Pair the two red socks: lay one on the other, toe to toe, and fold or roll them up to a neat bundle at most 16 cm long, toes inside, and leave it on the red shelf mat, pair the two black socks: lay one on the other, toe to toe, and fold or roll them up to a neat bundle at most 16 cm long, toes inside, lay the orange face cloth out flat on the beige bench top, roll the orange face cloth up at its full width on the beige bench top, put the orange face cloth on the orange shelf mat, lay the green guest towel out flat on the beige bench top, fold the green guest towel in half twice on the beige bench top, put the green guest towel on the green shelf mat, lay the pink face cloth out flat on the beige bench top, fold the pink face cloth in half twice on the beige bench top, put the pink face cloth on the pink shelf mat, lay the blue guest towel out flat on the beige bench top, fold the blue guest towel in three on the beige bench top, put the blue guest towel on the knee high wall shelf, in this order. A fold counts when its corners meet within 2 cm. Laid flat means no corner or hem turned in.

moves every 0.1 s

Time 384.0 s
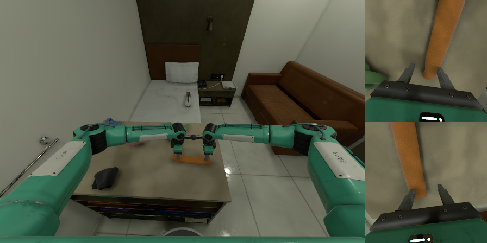C540 R534669361500600500504500600061e609579318 L491669362499600499495499400061e409588327 E500542

R499484488 L499483488
R499485488 L499484489
R500490492 L499490493
L499496497
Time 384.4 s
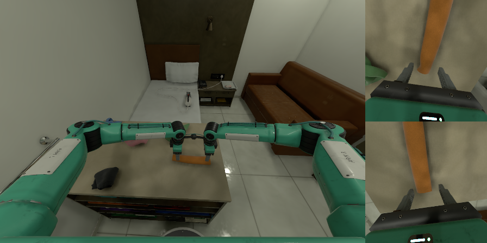C540 R534663357500600500504500600066e612577318 L490663359499600500495500400066e406584328 E500542

hold
hold
R499499499
hold
hold
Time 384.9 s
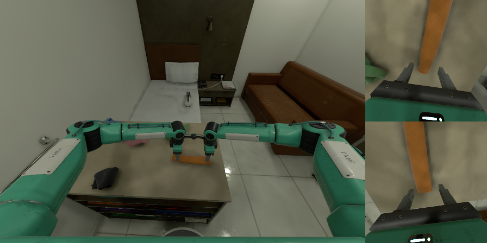C540 R534663357500600500504500600066e612577317 L490663359499600499495499400066e406584327 E500542

hold
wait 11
R496498499500500500504e496498503 L491490490500495500503
R493498498500500500503e494498504 L482481481500490500497
R491498498e493500504 L478477478500489500500
